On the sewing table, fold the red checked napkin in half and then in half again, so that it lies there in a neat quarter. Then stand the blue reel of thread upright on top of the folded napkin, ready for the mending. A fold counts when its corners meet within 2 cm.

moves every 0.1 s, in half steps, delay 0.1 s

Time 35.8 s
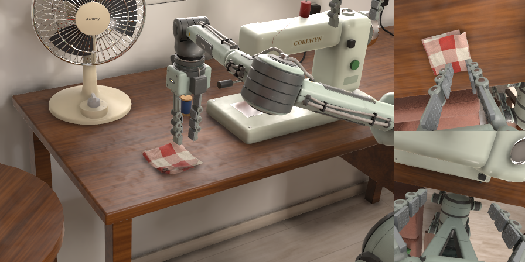C528 R602627624500600500586500552116e685581632 L503677568500600500583500557030e538610490

L429510468
L437522471
L460534483
L485542494
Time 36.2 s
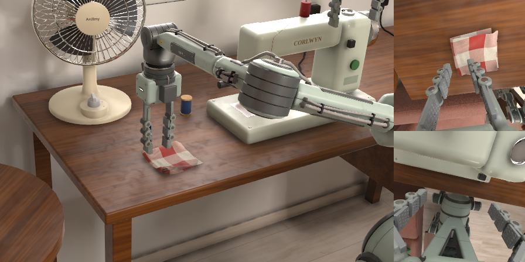C528 R602627624500600500586500552116e685581632 L488681561501600500582499557035e536613491

L497538498
L500530500
L500522500
L502518501500500500492
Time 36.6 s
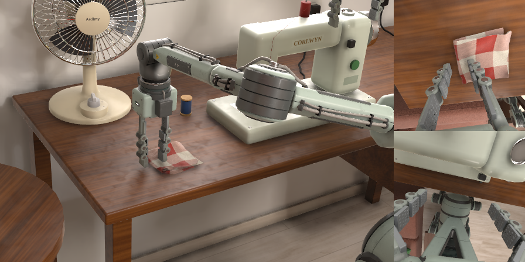C528 R602627624500600500586500552116e685581632 L487688561500600500582500557035e536615491

L503510502
L506504505500500500483
L508504506
L508504506500500500474
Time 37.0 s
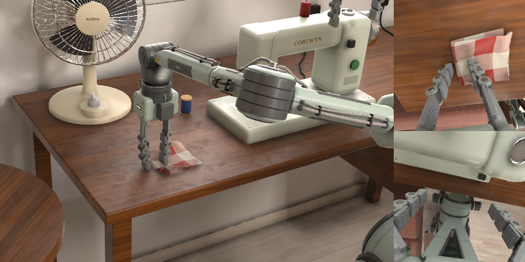C528 R602627624500600500586500552116e685581632 L489689562500600500583500556030e536615492

L508504506
L508506506499500502491
L508504506499500502495
L508506506
